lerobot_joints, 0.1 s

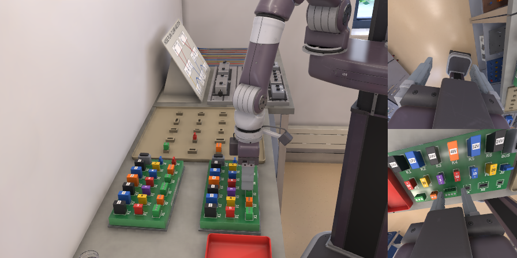R joints 3 47 28 79 0 25 58, 487 -209 72, 0 0 -100, -87 -49 0, 42. L joints 1 37 24 76 0 43 -1, 523 196 193, 0 0 -100, 0 -100 0, 94. Torso joints 831. Base. Camera 1205 176 644, -70 -54 -46, -59 81 -4
{"right_j1.pos": 2.7, "right_j2.pos": 47.4, "right_j3.pos": 28.3, "right_j4.pos": 79.4, "right_j5.pos": -0.3, "right_j6.pos": 24.8, "right_j7.pos": 58.4, "right_grip.pos": 45, "left_j1.pos": 0.8, "left_j2.pos": 36.5, "left_j3.pos": 23.7, "left_j4.pos": 76.3, "left_j5.pos": -0.1, "left_j6.pos": 43.5, "left_j7.pos": -0.8, "left_grip.pos": 100, "t1.pos": 831.1, "forward.pos": 0.0, "left.pos": 0.0, "turn_left.pos": 0.0}

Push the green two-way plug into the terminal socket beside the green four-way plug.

{"right_j1.pos": 8.4, "right_j2.pos": 44.2, "right_j3.pos": 28.7, "right_j4.pos": 81.9, "right_j5.pos": -0.3, "right_j6.pos": 25.1, "right_j7.pos": 52.7, "right_grip.pos": 45, "left_j1.pos": 0.8, "left_j2.pos": 36.6, "left_j3.pos": 23.7, "left_j4.pos": 76.3, "left_j5.pos": -0.1, "left_j6.pos": 43.5, "left_j7.pos": -0.7, "left_grip.pos": 100, "t1.pos": 831.0, "forward.pos": 0.0, "left.pos": 0.0, "turn_left.pos": 0.0}
